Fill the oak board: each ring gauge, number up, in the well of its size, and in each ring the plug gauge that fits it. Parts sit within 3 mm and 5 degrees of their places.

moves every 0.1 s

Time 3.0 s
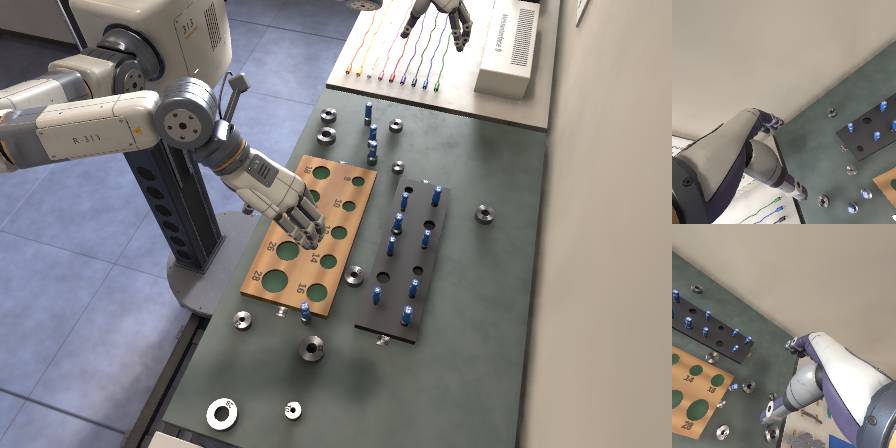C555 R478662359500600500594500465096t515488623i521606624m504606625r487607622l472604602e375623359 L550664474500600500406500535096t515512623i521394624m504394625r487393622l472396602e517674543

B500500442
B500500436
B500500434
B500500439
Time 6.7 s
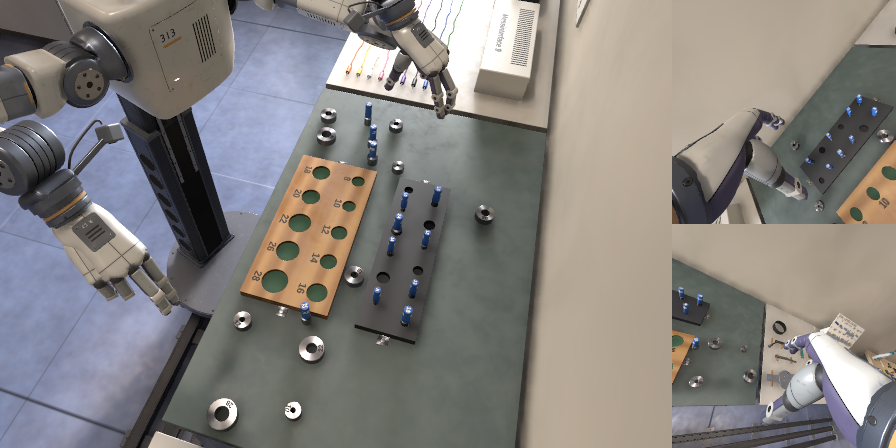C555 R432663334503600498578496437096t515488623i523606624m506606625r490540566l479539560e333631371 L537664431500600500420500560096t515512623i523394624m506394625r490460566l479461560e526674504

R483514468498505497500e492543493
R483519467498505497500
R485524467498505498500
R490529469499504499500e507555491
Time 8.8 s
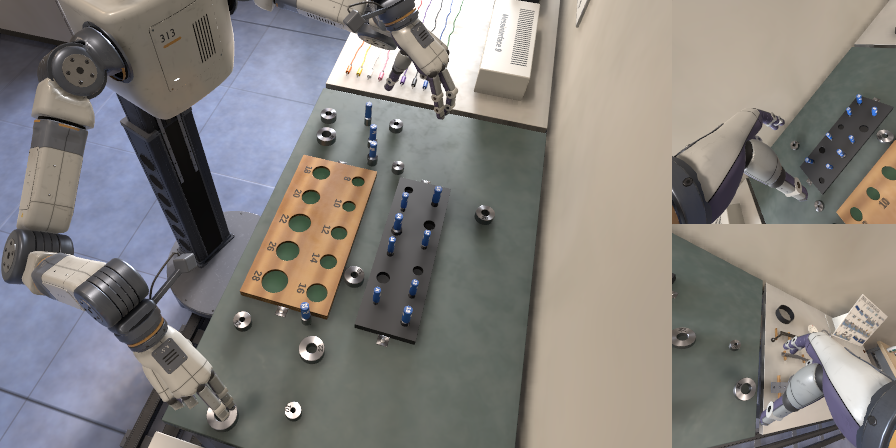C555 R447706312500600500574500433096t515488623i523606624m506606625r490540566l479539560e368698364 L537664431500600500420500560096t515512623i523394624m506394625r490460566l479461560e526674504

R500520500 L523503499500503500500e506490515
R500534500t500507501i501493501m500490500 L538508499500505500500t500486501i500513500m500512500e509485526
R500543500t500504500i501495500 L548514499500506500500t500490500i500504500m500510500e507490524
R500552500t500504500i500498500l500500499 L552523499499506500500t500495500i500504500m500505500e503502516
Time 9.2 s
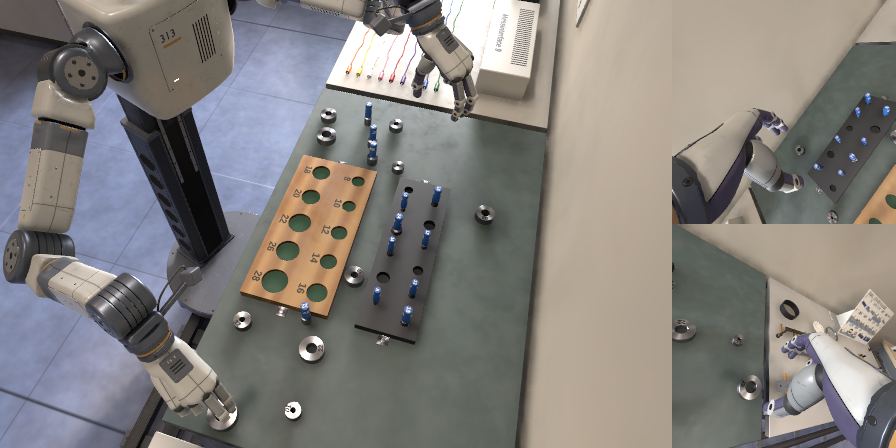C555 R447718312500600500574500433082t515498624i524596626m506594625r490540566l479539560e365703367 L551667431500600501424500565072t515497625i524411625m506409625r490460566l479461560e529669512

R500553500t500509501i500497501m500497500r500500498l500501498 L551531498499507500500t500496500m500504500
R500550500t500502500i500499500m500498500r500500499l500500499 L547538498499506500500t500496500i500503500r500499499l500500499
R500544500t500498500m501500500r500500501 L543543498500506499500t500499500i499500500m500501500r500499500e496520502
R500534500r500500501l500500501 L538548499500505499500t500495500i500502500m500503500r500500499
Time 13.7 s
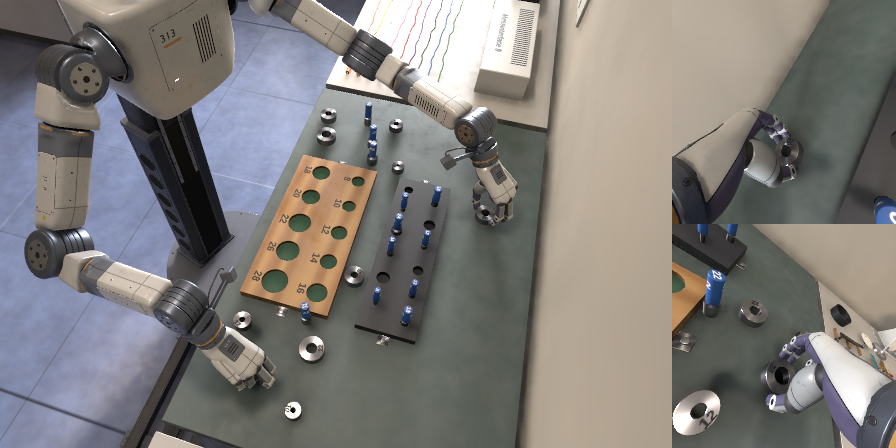C555 R459752333500600500586500449057t515509625i524583625m506580625r490540566l479539560e364717380 L590752430500600500436500577037t515480624i524428625m506428625r490459557l479460552e518697507

Rt500504500i500495500m500495500
Rt500499500i500495500m500499500 Lr500499499l500499499
Rt500499500i500495500 L500496499
Ri500495500 L500487500
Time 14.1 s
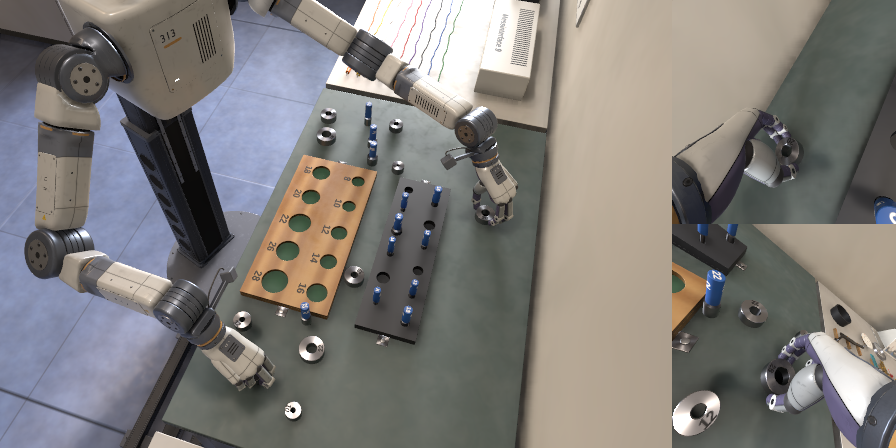C555 R459752333500600500586500449055t515509625i524578626m506579626r490540566l479539560e364717380 L590751430500600500436499577037t515480624i524428625m506428625r490458556l478459551e519696507

Rt500507500i500497500m500496499r500500499 L498473500499501500500r500498499e507493512
R499500501t501516499i499494499m500492498r500500497l500500497 L493460501
Rt501523497i499491498m500490497 L484454502500503500500
Rt501521497r500500497 L473454503500505500500
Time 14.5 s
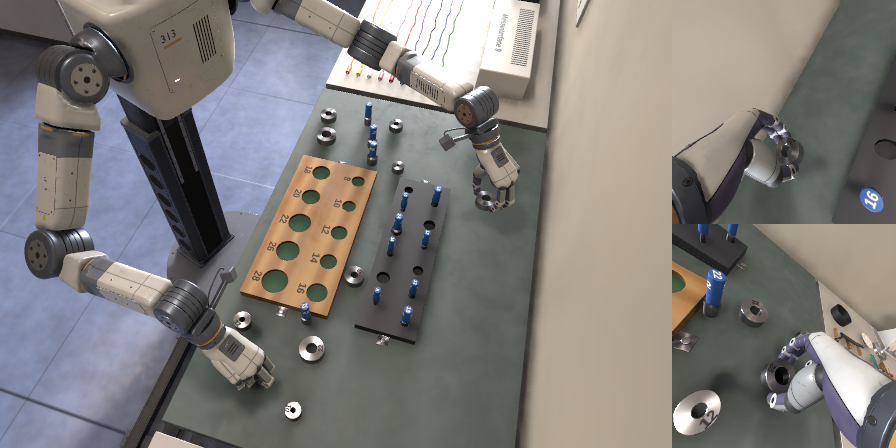C555 R459752334500600500586500449051t515511625i524578625m506577625r490540563l479539557e364717380 L586735430500600500438500579037t515480624i524428625m506428625r490457556l478459551e521694513

R500496500t501521497i499489498m500488497r500500497l501501498 L463461505500507500500
R500487500l501501498 L454471506500508500500
R501477507500498500500r500500497l501501498 L449482507500509501500
R503469520500495500500r500500497l500500498 L445491507500510501500
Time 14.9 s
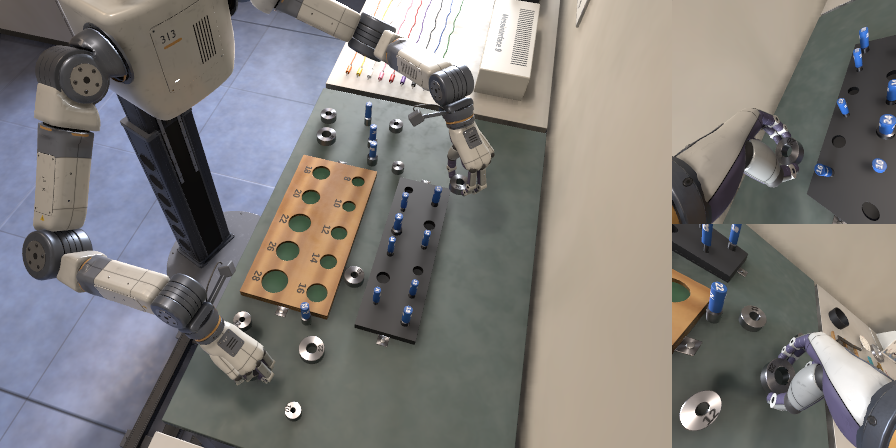C555 R459746335500600500587500451051t515511625i524577625m506577625r490540560l479540555e364716379 L567725432501600500448501585037t515480624i524428625m506428625r490457556l478459551e522696525

R505470534500492500500 L444497508500510501500
R508476544500489500500r500501497l500500498 L443500507500511501500
R509485550500487500500 L444500507500511501500
R509491554500486500500 L444500507500510501500
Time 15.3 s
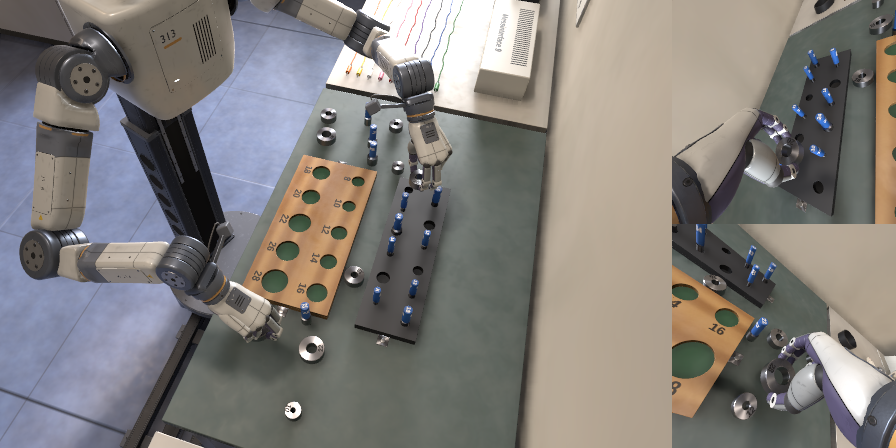C555 R462738354500600500594500465051t515511625i524577625m506577625r490541557l479540552e363716378 L545724435501600500461501592037t515480624i524428625m506428625r490457556l478459551e519701534

R509496555500486500500r499501499l500501499 L444500507501510501500e495505515
R509500555501486500500 L443501507500510501500e495504512
R508504551501487500500 L444502506500511501500
R507509546501489500500r500502499l500501499 L444505507500510501500
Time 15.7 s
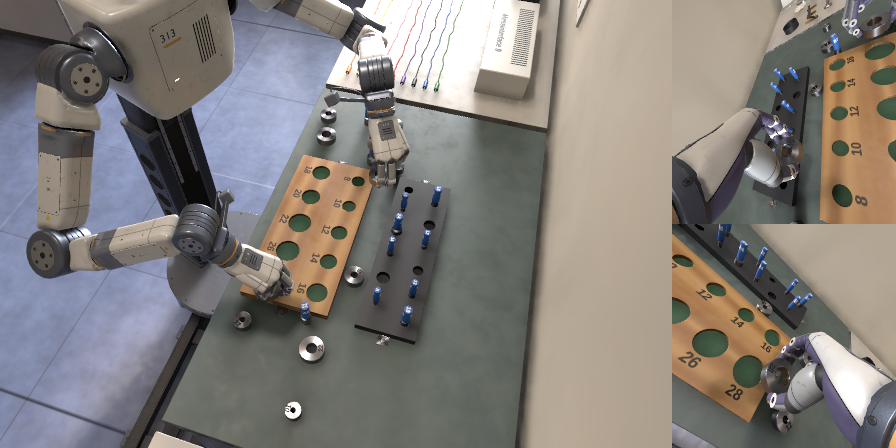C555 R465739375500600500599500483051t515511625i524577625m506577625r490542556l478541552e364719381 L522725438501600500474501597037t515480624i524428625m506428625r490457556l478459551e517703539

R506512535500491500500 L444507506500510501500
R503514520500495500500 L445509506500510500500
R501512508 L446513506500510500500
R500507502 L447518506501510501500
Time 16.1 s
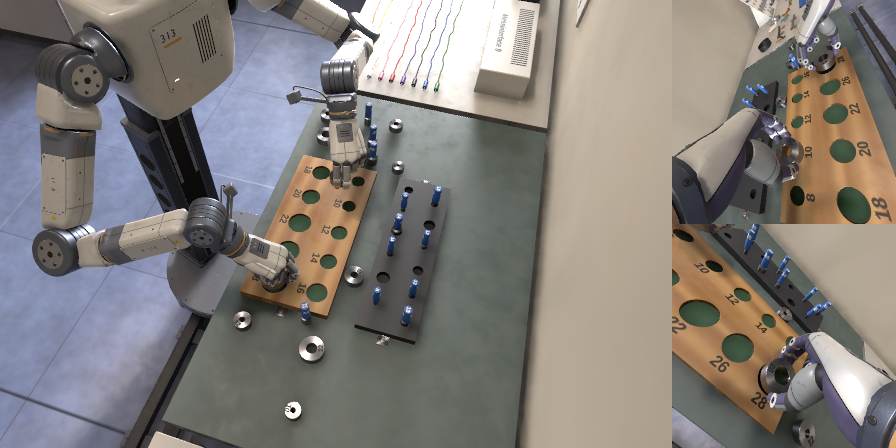C555 R467744383500600500599500490051t515511625i524577625m506577625r490543556l478542551e365721385 L502729440501600499486501599037t515480624i524428625m506428625r490457556l478459551e513708541

L453522506501509501500
L460527505500507500500
L473528503500505500500
L485525502
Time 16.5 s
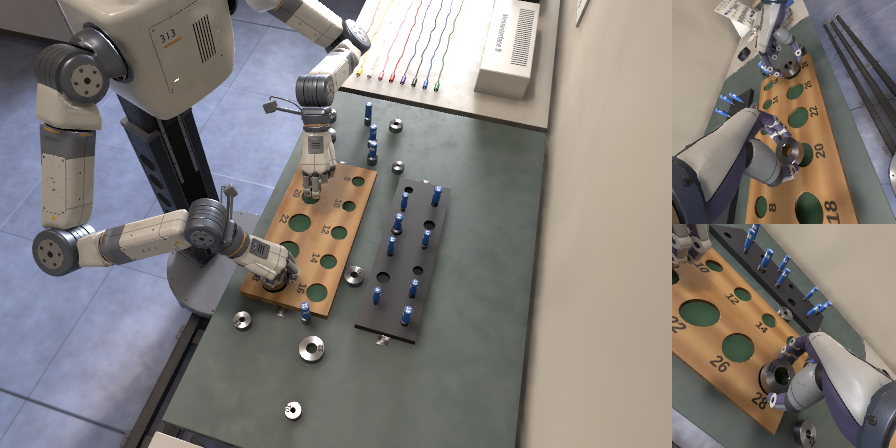C555 R467744383500600500599500490051t515511625i524577625m506577625r490543556l478542551e365722385 L485741442500600500497500600037t515480624i524428625m506428625r490457556l478459551e507714542

L496517501t503480495m500509498
L499509501
hold
hold
hold
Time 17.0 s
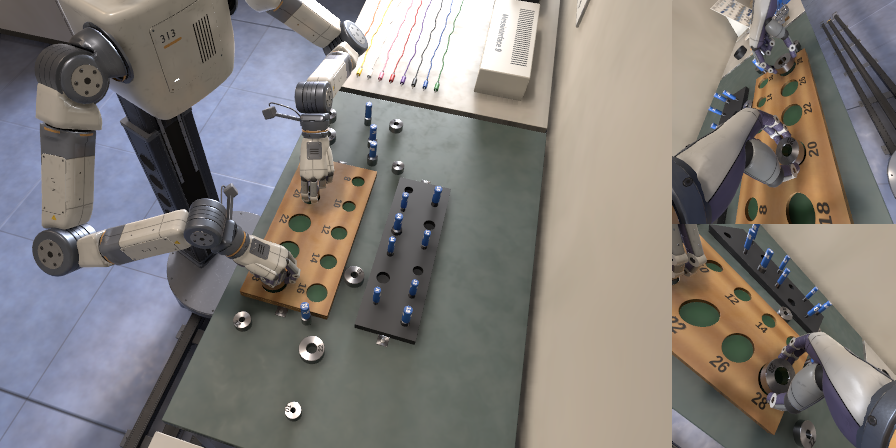C555 R467744383500600500599500489051t515511625i524577625m506577625r490543556l478542551e365722385 L485744442500600500497500600037t517480624i524428626m506428625r490457556l478459551e505716544

R500501500500500506500 L501501499507500500500
R501503500501500512500 L501502498513500500500
R502505499501500510500 L501504498511500500500
R502505499 L501505499t500480495i498511497
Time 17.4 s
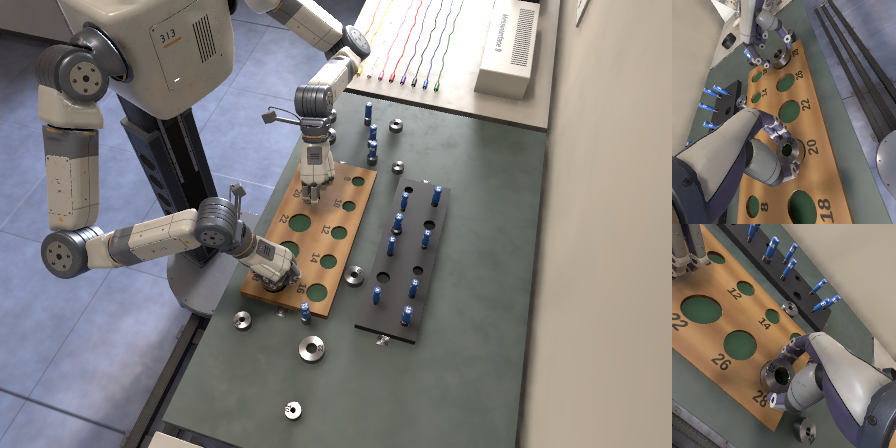C555 R467746383489599501599511490051t515511625i524577625m506577625r490543556l478542551e370721383 L485745442500599512497488599037t517480624i524427626m506428625r490457556l478459551e507715537

R502502500 L499502498
R504500501 L498500496
R503500501500500498500 L499500497498500500500
R501501500500500496500 L501502500495500500500
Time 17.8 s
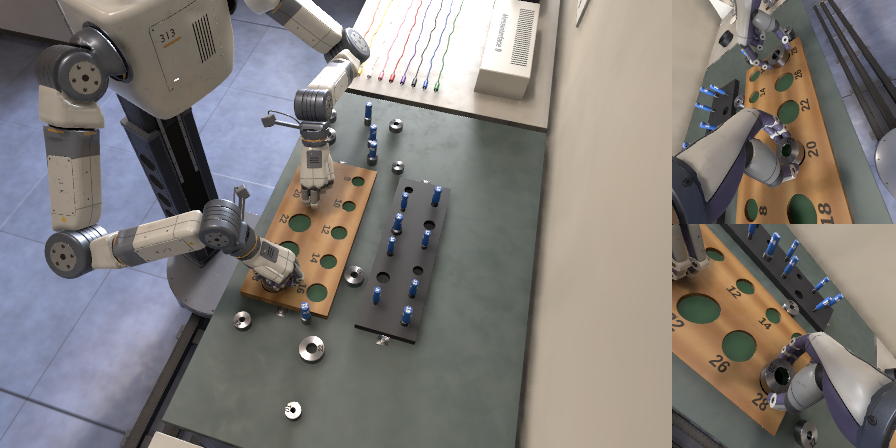C555 R468747383489599501599511490051t515511624i524577625m506577625r490543556l478542551e371721383 L485746441500599512497488599037t516480624i524428625m506428625r490457556l478459551e507716536

R497502500499500492500 L501503504491500500500
R495503501498500491500 L500503506489500499500
R496502501499500494500 L500502504492500500500
L500501502
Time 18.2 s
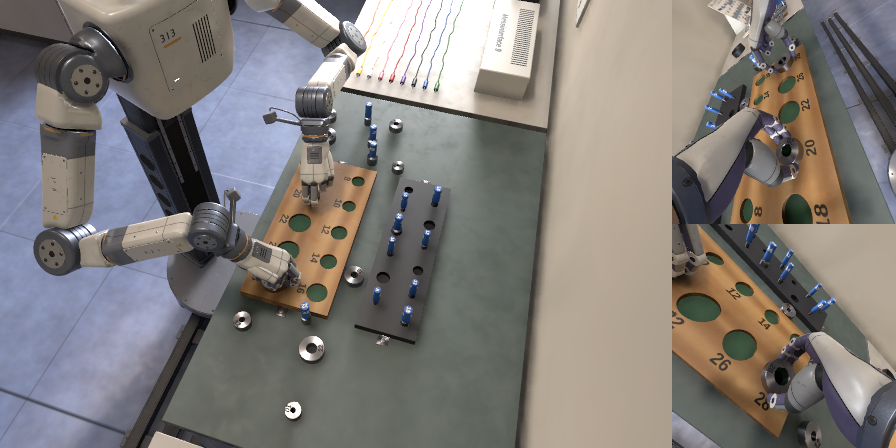C555 R467748383499600499599501489051t515511624i524577625m506576625r490543556l478542551e364722385 L485747442501600501497499600037t516480624i524428625m506428626r490457556l478459551e504716544

hold
R500500500500500500500
hold
hold
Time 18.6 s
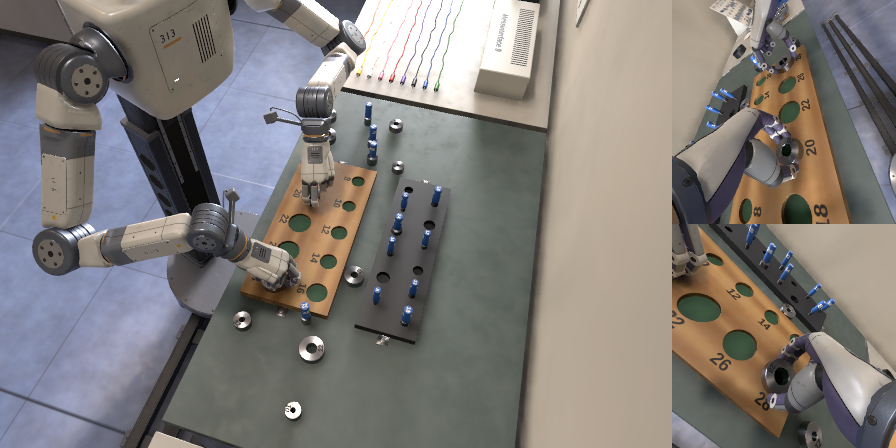C555 R467748383500600500599500490051t515511624i524577625m506576625r490543556l478542551e364722386 L485748442500600500497500600037t516480624i524428625m506428626r490457556l478459551e504716545

R500502500t501511499i499495499m500495499 L500501500t500490498i499506499m500505498
R500503500t499500500i500499500m500499500 Lt500501500i500501500m500501500
Rt500498500i500502500m500502500 Lt500502500i500498500m500498500
Rt500496500i500504500m500504500 Lt500504500i500496500m500496500
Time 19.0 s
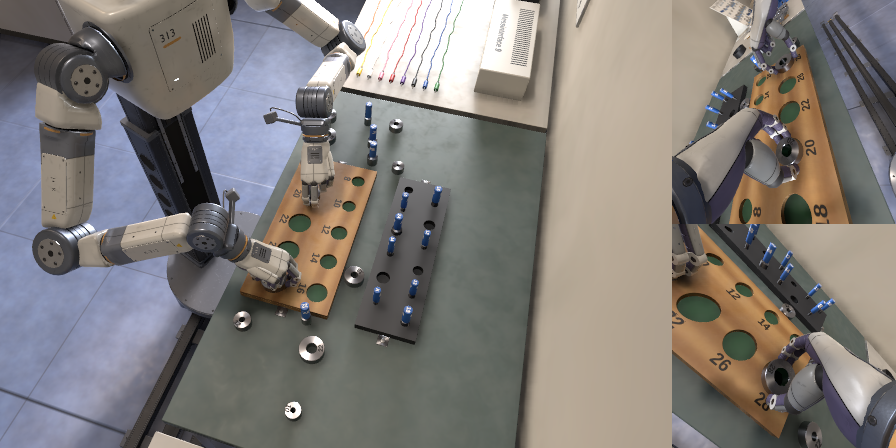C555 R467748383500600499599500490053t515509624i524577625m506577625r490543556l478542551e364722386 L485748442500600500497500600040t516482624i524426625m506428625r490457556l478459551e504716545

Rt500491500i500513500m500514500r500499502l500499501 Lt500510500i500489500m500487500r500501502l500501501
R499501500t500488500i500517500m500518500r500496504l501498505 L500500500t499513500i500487500m500484500r500504503l501503503
R499493500t500488500i500518500m500518500r500499505l500499503 L500492500t499513500i499492500m500484499r500501505l501502505
R501482498t500499500i500509500m500513500r500499503l501498505 L501483503500501500500t499504500m501490499r500501504l500501503
